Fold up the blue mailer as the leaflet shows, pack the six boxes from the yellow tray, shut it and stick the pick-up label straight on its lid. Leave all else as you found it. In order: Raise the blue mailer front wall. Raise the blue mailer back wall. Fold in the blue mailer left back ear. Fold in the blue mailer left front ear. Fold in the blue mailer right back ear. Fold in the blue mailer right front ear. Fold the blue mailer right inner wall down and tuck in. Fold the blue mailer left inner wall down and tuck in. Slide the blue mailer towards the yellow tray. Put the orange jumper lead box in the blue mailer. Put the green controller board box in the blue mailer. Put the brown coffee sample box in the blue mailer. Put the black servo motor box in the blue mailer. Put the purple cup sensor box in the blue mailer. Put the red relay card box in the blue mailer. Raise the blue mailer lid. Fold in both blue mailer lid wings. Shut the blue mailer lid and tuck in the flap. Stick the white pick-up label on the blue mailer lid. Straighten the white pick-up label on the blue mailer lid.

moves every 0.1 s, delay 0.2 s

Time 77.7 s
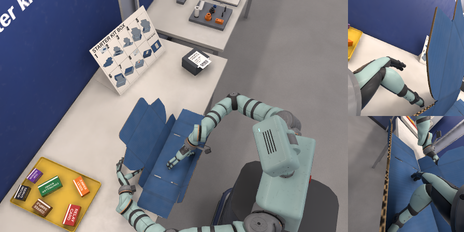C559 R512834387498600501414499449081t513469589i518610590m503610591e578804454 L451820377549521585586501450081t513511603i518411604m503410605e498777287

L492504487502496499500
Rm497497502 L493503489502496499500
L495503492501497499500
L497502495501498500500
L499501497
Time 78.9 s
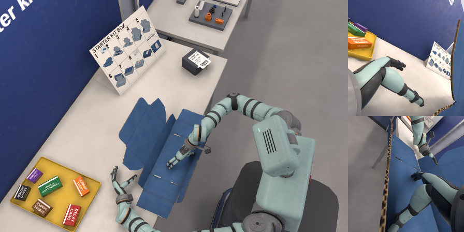C559 R512834387498600501414499449081t513469588i518610590m503611590e578804454 L445823369541517590591501458081t513510603i518411604m503410605e499782283

Rm497497503 L509498491500499499500
Rt503503503 L511497489499499499500
L514496488499500498500e502489484
L516496488498499496500
L517496492497498494500
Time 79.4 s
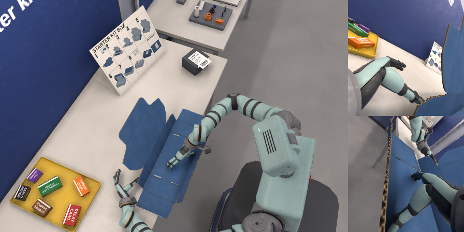C559 R512834387498600501414499449081t513469588i518610590m503611590e578804454 L449822365540517590591500459081t513510603i518411604m503410605e500780276

Rt503503503 L518497495497498493500
Rm498497504 L518496499497498493500t500502499
L518496502497498493500
L518498505497498492500
L517499507497498492500t501503499
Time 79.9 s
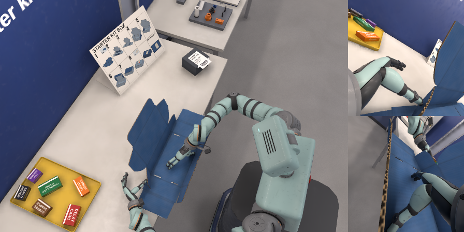C559 R512834387498600501414499449081t514469589i518610590m503611591e578804454 L458821362538517591592487464081t512509604i518411604m503410605e502774266

L516499510497498492500
L515500513498497493500t502502500
L512501515498498495500
Rm498496502 L509501516498499496500
L505500518
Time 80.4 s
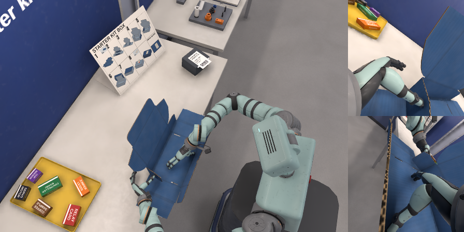C559 R512834387498600501414498449081t514469589i518610590m503611591e578804454 L467821367536517592591472470081t513512603i518411604m503410605e503773263

L502499518
L499499517t501499500
L498500516
L497500512
L498500507t500499500
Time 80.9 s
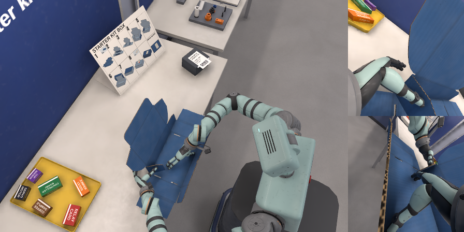C559 R511834387498600501414499449081t514469589i518610590m503611590e578804454 L468821376536517592590469470081t513512603i518411604m503410605e502778268

L498500503
Rt502503503
Lt499498500
hold
Lt498497500
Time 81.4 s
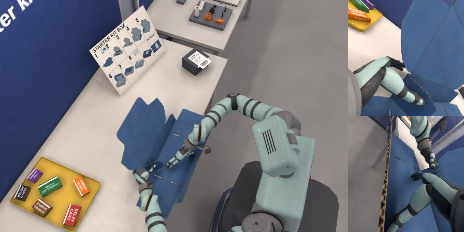C559 R511834387498600501414499449081t514469589i518610590m503611590e578804454 L467821379536517592590469470081t514511603i518411604m503410605e501779271

hold
L501500501t498497500
Rm498496504 Lt499497500
hold
hold
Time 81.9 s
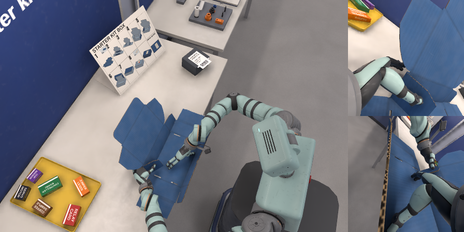C559 R511834387498600501414499449081t514469589i518610590m503611590e578804454 L467822379536517592590469470081t513508603i518411604m503410605e501779271

hold
Rt502503503
Rm498495503
hold
Rt501503502
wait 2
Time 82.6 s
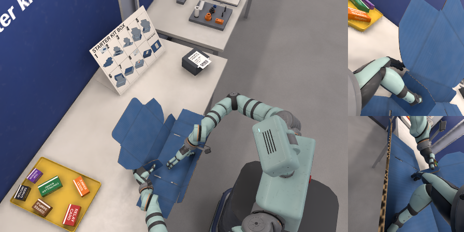C559 R512834387498600501414499449081t514469589i518610590m503611591e578804454 L467822379536517592590469471081t513506603i518411604m503410605e501779271

Lt500500501
hold
hold
Rt502503503
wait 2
Lt501499500
hold
Rm498495504
hold
Rt503503503
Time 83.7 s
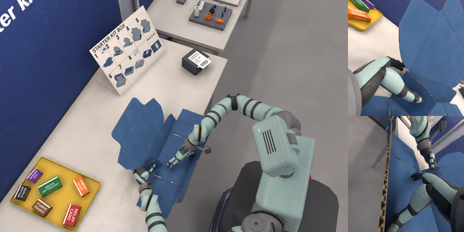C559 R511834387498600501414499449081t514469588i518610590m503611590e578804454 L467822379536517592591469470081t513506603i518411604m503410605e501779271

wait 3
Lt500499500
hold
Rt502504503
hold
Rm498494504
hold
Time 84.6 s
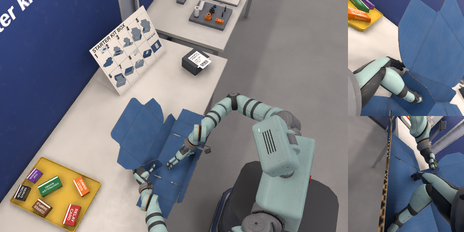C559 R511834387498600501414499449081t514469589i518610590m503611591e578804454 L467822379536517592591469470081t513506603i518411604m503410605e501779271

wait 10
Rt503504504
hold
hold
hold
hold
hold
Rt502504503
hold
Lt499493503i500506501m500503500
L501500501t499495502i500511501m500508500
L503500501t499497501i500514501m500512500
L505499502t499502499i500512500m500512500
L506499502i500512500m500512500
L507499502i500511500m500512500
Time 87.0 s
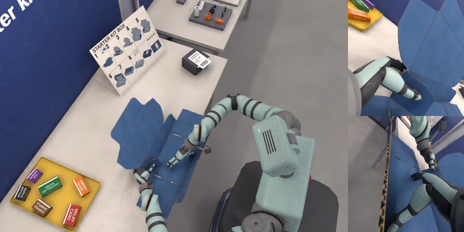C559 R511834387498600501414499449081t514469589i518610590m503611591e578804454 L468822379536517592591469471070t513502605i518421605m504417605e501780270

L507499502t500501500i500512500m500512500
L507499502i500512500m500512500
L506499502i500512500m500512500
L506499502i500513500m500512500
L505499502i500506500m500512500
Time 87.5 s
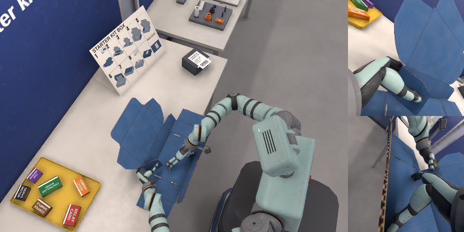C559 R511834387498600501414499449081t514469589i518610590m503611591e578804454 L471822380536517592591469471055t512505604i518439606m504436605e503787268

L504499501i500501499m500506499
L504499500i500499499m500505499
Lt501493501i500506498m500500499
Lt501488502i499510498m500502499
Lt501484502i499512497m500503498
